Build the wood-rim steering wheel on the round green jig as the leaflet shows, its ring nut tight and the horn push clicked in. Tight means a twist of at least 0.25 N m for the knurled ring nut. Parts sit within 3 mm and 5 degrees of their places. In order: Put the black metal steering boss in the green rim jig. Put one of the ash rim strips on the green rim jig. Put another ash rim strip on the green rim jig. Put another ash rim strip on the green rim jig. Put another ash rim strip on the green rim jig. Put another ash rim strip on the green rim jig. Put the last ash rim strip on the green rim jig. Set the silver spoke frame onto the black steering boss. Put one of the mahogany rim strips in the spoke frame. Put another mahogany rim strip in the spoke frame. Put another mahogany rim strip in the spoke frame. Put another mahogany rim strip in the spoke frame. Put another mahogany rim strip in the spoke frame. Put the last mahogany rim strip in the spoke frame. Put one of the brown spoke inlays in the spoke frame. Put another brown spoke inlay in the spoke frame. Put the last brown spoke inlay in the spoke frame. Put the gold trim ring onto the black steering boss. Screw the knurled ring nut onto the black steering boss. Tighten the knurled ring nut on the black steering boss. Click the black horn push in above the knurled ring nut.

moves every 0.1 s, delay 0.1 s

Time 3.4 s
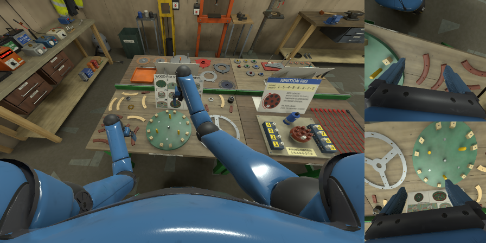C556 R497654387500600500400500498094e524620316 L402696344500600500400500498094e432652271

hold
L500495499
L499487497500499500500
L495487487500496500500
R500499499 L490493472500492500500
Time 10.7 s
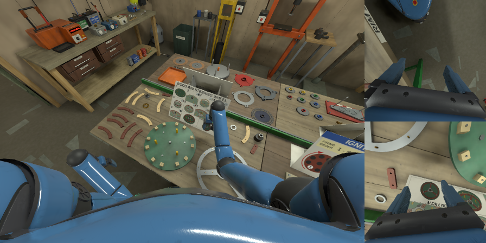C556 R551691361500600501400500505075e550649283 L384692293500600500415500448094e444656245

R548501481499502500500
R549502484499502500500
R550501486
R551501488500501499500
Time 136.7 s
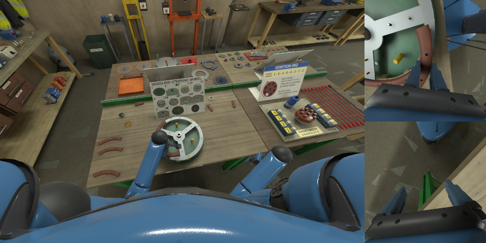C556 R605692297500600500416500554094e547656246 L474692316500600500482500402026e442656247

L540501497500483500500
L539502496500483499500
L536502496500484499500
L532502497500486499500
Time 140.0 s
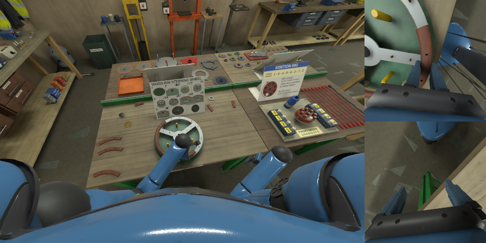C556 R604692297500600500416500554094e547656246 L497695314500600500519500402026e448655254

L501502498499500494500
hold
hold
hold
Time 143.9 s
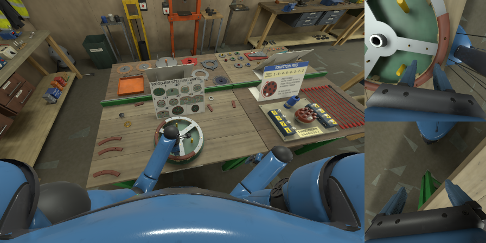C556 R604692297500600500416500554094e547656246 L482691325505600498518497402041e446655257

L451501523
L449501519501500501500
L447501516501500502500
L447501513
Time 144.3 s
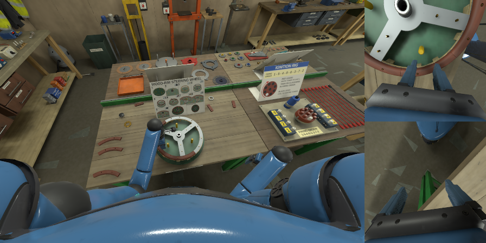C556 R605692297500600500416500554094e547656246 L459691334505600498518498402041e444655259

L447501511
L446500510501499501500
L445499509501499502500
L445499507
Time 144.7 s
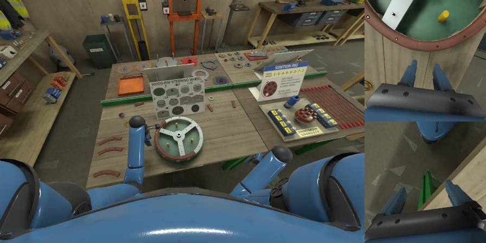C556 R605692297500600500416500554094e547656246 L435691339504600499519498402041e440654262

L446499505
L447499501501500501500
L448499497501500502500
L447500496
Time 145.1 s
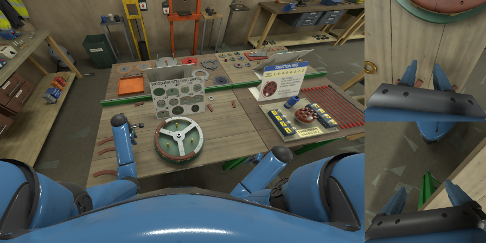C556 R605692297500600500416500554094e547656246 L408691339502600500519500402041e435653266

L447500495
L447501495
L447502496
L447503495500500502500
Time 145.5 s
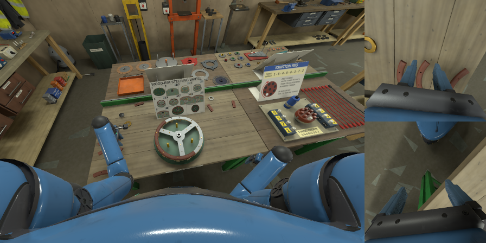C556 R605692297500600500416500554094e547656246 L385692337502600500519500402041e427651271

L449507494
L456515494
L466523494
L481525497
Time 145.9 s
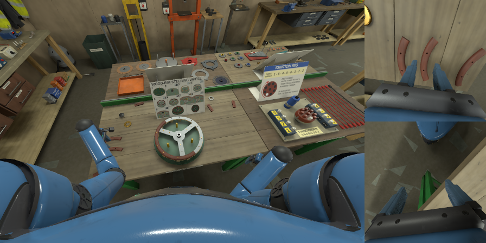C556 R605692297500600500416500554094e547656246 L367699334501600500519500402041e419649274

L493522500
L498513501
L500504500
hold
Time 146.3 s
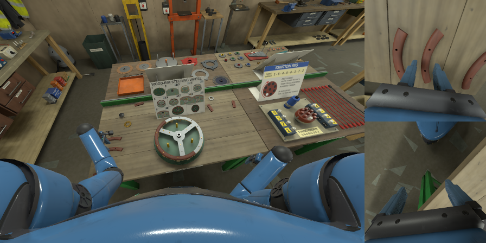C556 R605692297500600500416500554094e547656246 L366704334501600500519500402041e418648274

hold
L500509499500499501500
L501518498
L501521498
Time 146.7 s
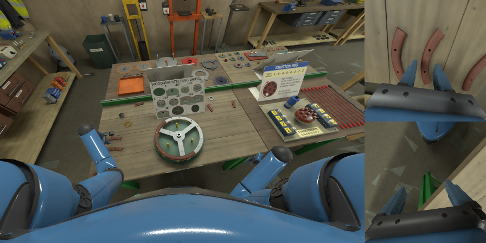C556 R605692297500600500416500554094e547656246 L366709334500600500520500402041e419649274

L500520499
L500514500
L500508500
hold
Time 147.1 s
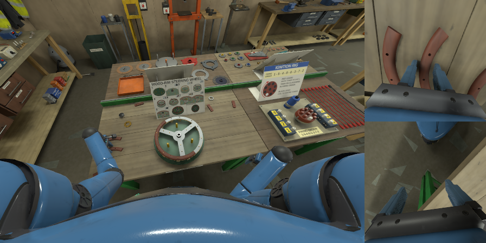C556 R605692297500600500416500554094e547656246 L366715334500600500520500402041e419649274

hold
L501499500500500500460
hold
L500500500
hold
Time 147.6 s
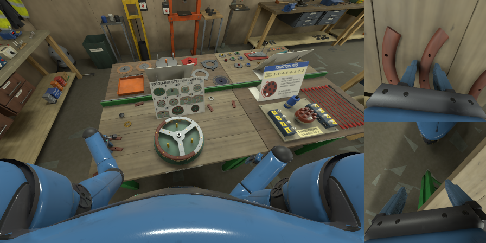C556 R605692297500600500416500554094e547656246 L367715334500600500520500402040e419649274

hold
hold
L500498500
L500491500
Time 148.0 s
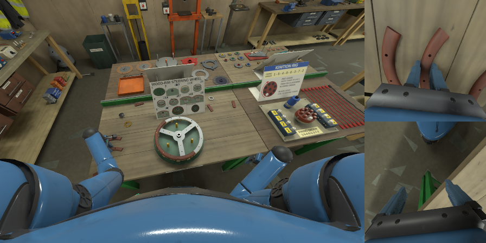C556 R605692297500600500416500554094e547656246 L367715334500600500520500402026e419649274

L500483499
L500475500
L501471501
L501481501
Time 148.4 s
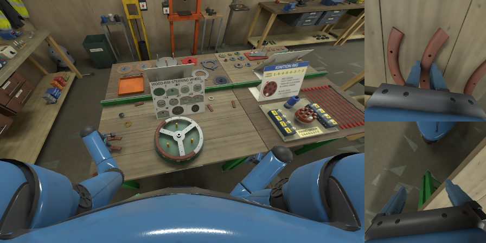C556 R605692297500600500416500554094e547656246 L366706334500600500520500402026e419649273

hold
L500500500
hold
L500498500500501500500
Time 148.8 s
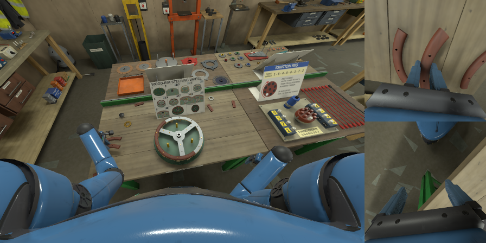C556 R605692297500600500416500554094e547656246 L367703334500600500519500402026e419649273

L503489499500504500500
L507479499500508500500
L519476499500512500500
L532477500500515499500
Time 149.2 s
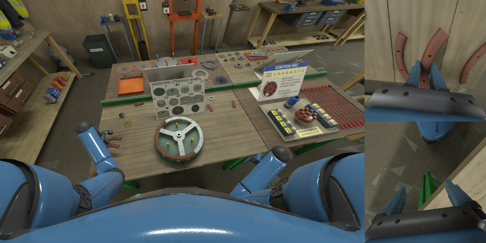C556 R605692297500600500416500554094e547656246 L371696334500600500508500400026e421650272

L543485501500517499500
L549493502500518500500
L551498502500519500500
L551499502500519499500
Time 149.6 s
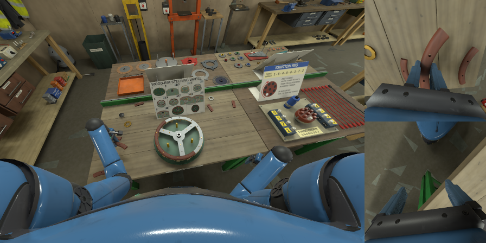C556 R604692297500600500416500554094e547656246 L394691335499600500477500403026e430653267

L551500502500519499500
L551501502500519499500
L551502502500518499500
L552503502500518500500
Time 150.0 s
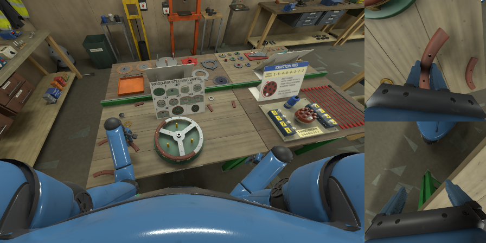C556 R605692297500600500416500554094e547656246 L414692335500600500453500412026e437654262

L552502502500518500500
L552500501500519499500
L552499501500519499500
L551498501500518499500
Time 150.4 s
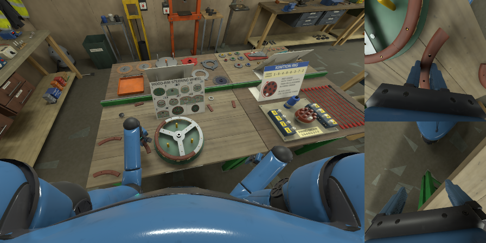C556 R604692297500600500416500554094e547656246 L440692336500600500427500431026e441655259

L552499503500518499500
L553501504500519499500
L552502502500519500500
L551501500500518500500
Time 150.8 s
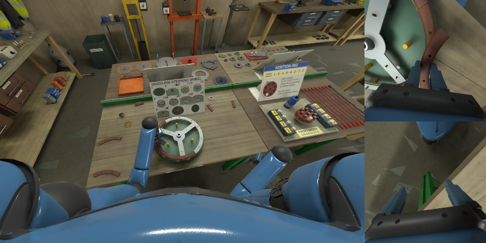C556 R605692297500600500416500554094e547656246 L463692337499600500411499455026e445655261

L553500500500518499500
L554499502500519499500
L553499503500519499500
L552500504500518499500
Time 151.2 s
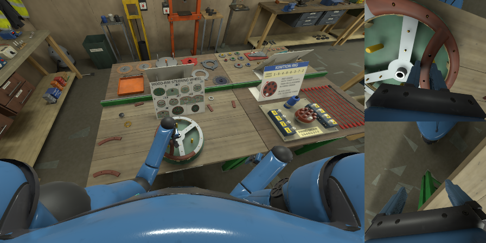C556 R605692297500600500416500554094e547656246 L484692337500600500402500479026e451653267

L552499504500518499500
L553498503500519500500
L554499501500519500500
L553499501500518499500
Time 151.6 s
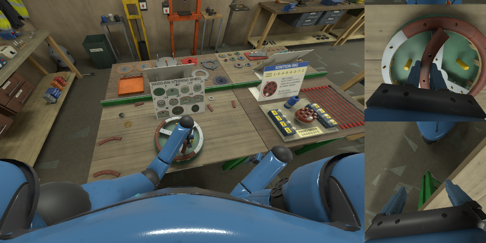C556 R605692297500600500416500554094e547656246 L507692338499600500400499507026e462649274

L549500503500517499500
L543502504500515499500
L532506504500511499500
L520510504500507499500
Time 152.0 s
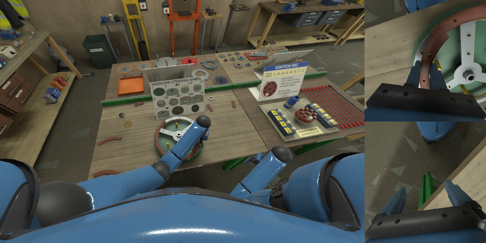C556 R604692297500600500416500554094e547656246 L527694340500600500405500531026e472643281

L509507502500504500500
hold
hold
hold
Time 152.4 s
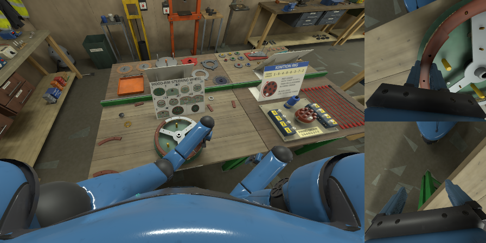C556 R605692297500600500416500554094e547656246 L529695340500600500406500533026e474642282

hold
L499503501
L499506501
L499506500
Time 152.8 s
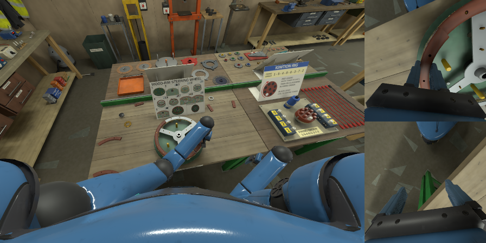C556 R604692297500600500416500554094e547656246 L528697340500600500406500533026e474642282

L499505499
L500506499
L500507499
L499508499
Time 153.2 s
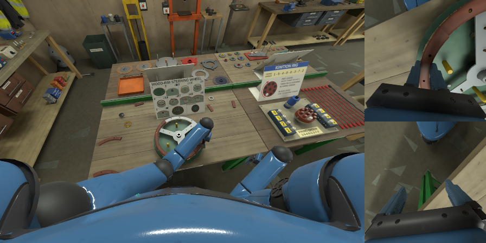C556 R605692297500600500416500554094e547656246 L528699340500600500406500533026e474643281

L499507499
L499503500
L498500500
hold
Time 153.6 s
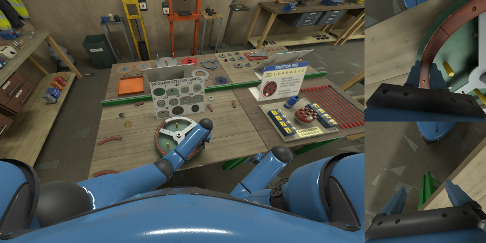C556 R604692297500600500416500554094e547656246 L528701340500600500406500533026e474643282

L499499500500499500500
hold
hold
L499499500500500500515
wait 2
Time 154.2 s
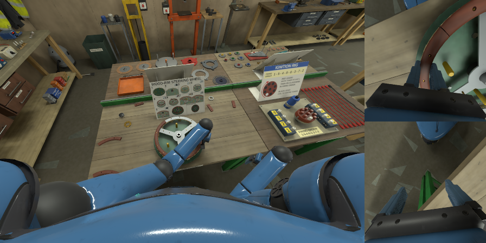C556 R604692297500600500416500554094e547656246 L528701340500600500405500533026e473643281

hold
hold
L500500500
L500494500
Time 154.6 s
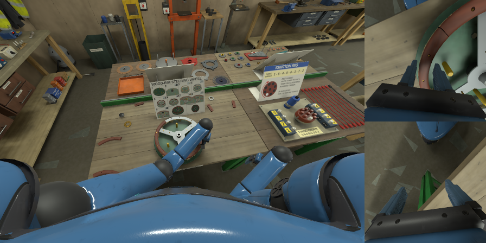C556 R605692297500600500416500554094e547656246 L528701340500600500405500532041e474643281

L500482500
L490477500500502500500
L472481500500505500500
L457488502500507500500
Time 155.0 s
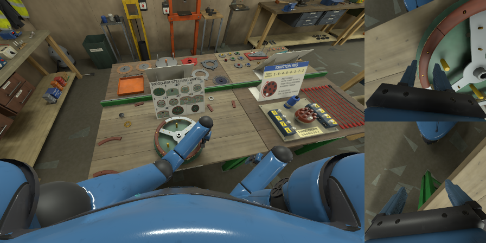C556 R604692297500600500416500554094e546656246 L524693340500600500406500535041e470645280

L449496504500508500500
L446500504500508500500
L447501503500508501500
L448501503500508501500
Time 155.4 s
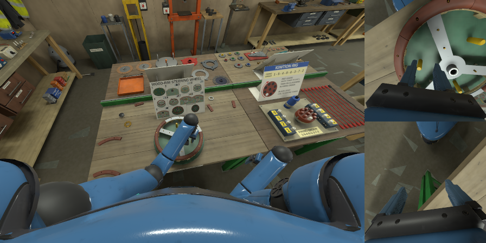C556 R605692297500600500416500554094e547656246 L502691342501600500411501546041e459650275

L448500504500508501500
L447500505500508501500
L446501505500508501500
L446502504500508500500
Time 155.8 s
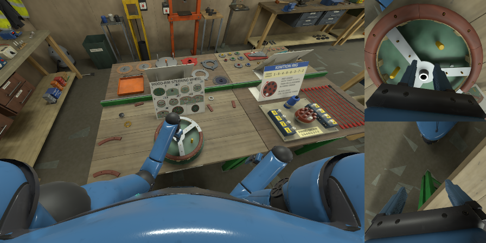C556 R604692297500600500416500554094e547656246 L475691344501600500418500558041e450652270

L448501503500508500500
L449500503500508501500
L449500504500508501500
L449500505500508501500
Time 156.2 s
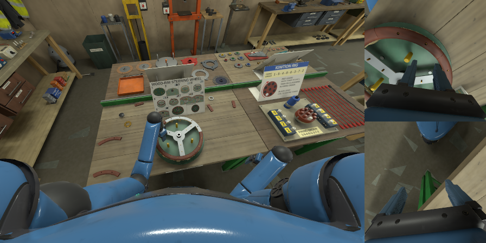C556 R605692297500600500416500554094e547656246 L452692345501600500426501568041e444653268

L448499505500508501500
L448499505500508501500
L448501505500508501500
L447501505500508501500
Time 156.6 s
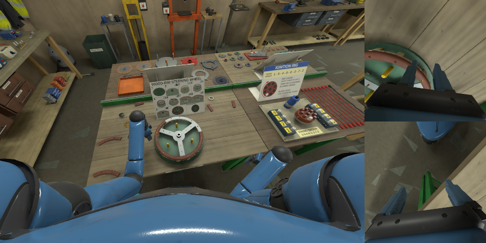C556 R605692297500600500416500554094e547656246 L432692347501600500434501575041e439653271

L446500505500508501500
L446499505500508501500
L446499504500508501500
L446500505501508500500
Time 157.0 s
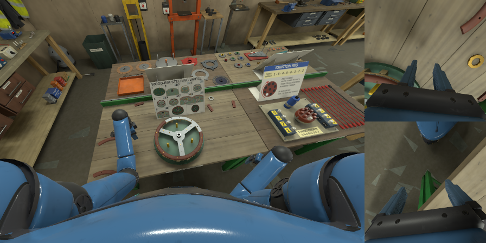C556 R605692297500600500416500554094e547656246 L408692349501600500444501583041e431650276

L447501505501508500500
L447501504500508501500
L447499504500508501500
L447500505500508501500
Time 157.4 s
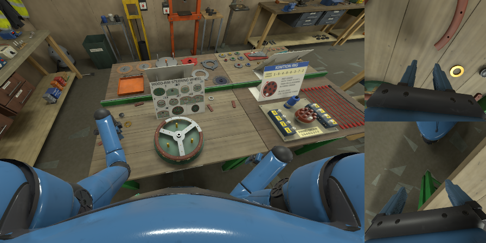C556 R605692297500600500416500554094e547656246 L384692351501600500455501589041e420645283

L447503505500508501500
L453511504500507501500
L462520503501506501500
L475525502501506501500
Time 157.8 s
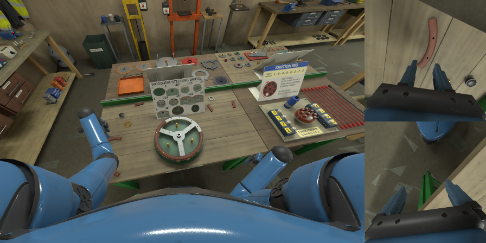C556 R605692297500600500416500554094e547656246 L360698353501600500467500594041e409638290

L490524501500504501500
L499517500
L501507500
hold
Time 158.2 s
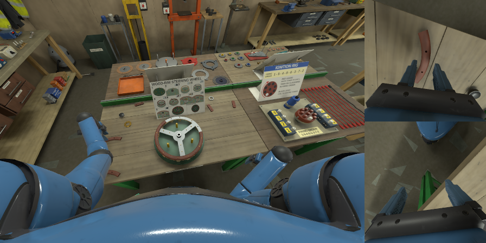C556 R605692297500600500416500554094e547656246 L357705353500600500471500596041e407636291

hold
hold
L503505502
L506512503
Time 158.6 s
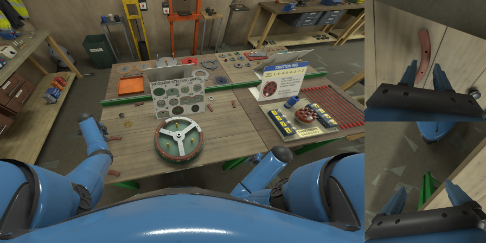C556 R605692297500600500416500554094e547656246 L358706353500600500471500596041e407636291

L505518502
L503522500
L501516500
L499507500
